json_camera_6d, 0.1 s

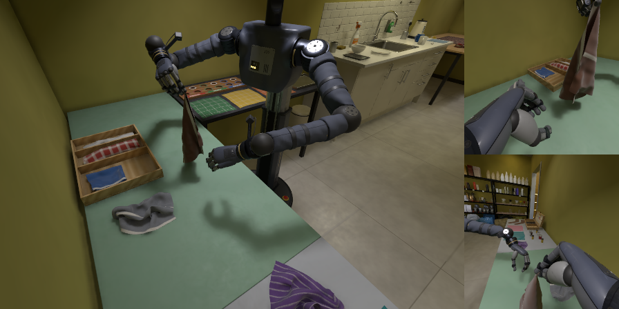R -187 -246 861, 53 78 33, 1 39 -92, 0, tips 11 49 123, 21 49 125, 3 52 126, -12 47 122, -28 49 109. L -49 19 874, -21 31 93, 97 -4 23, 30, tips 15 -25 124, 21 -70 125, 4 -69 125, -13 -70 122, -28 -72 109. Base. Camera 732, 2 -79 -61
{"right": {"position": [-0.187, -0.246, 0.861], "rotation": [0.848, -0.492, -0.199, 0.009, 0.388, -0.922], "gripper": 0.000, "thumb": [0.011, 0.049, 0.123], "index": [0.021, 0.049, 0.125], "middle": [0.003, 0.052, 0.126], "ring": [-0.012, 0.047, 0.122], "little": [-0.028, 0.049, 0.109]}, "left": {"position": [-0.049, 0.019, 0.874], "rotation": [-0.106, -0.951, 0.291, 0.972, -0.038, 0.232], "gripper": 0.030, "thumb": [0.015, -0.025, 0.124], "index": [0.021, -0.070, 0.125], "middle": [0.004, -0.069, 0.125], "ring": [-0.013, -0.070, 0.122], "little": [-0.028, -0.072, 0.109]}, "base": [0.000, 0.000, 0.000]}

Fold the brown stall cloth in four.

{"right": {"position": [-0.185, -0.245, 0.860], "rotation": [0.830, -0.539, -0.144, 0.092, 0.388, -0.917], "gripper": 0.000, "thumb": [0.018, 0.072, 0.112], "index": [0.019, 0.034, 0.118], "middle": [0.005, 0.042, 0.121], "ring": [-0.012, 0.047, 0.122], "little": [-0.027, 0.049, 0.109]}, "left": {"position": [-0.050, 0.015, 0.879], "rotation": [-0.108, -0.972, 0.211, 0.968, -0.054, 0.246], "gripper": 0.030, "thumb": [0.015, -0.025, 0.124], "index": [0.021, -0.069, 0.125], "middle": [0.004, -0.070, 0.125], "ring": [-0.013, -0.070, 0.122], "little": [-0.028, -0.072, 0.109]}, "base": [0.000, 0.000, 0.000]}
